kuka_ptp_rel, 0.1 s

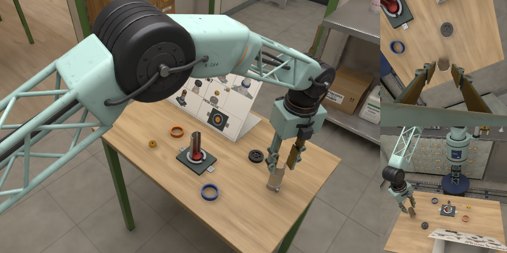R joints 15 61 60 0 60 -73, 1014 -261 128, 0 -1 -100, 85 -52 0, 56. Torso joints 220. Camera 354 -473 897, 53 49 -69, 68 -73 0

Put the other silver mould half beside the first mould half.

PTP_REL {A1 -0.03, A2 0.05, A3 -0.03, A4 -0.02, A5 -0.01, A6 0.04}
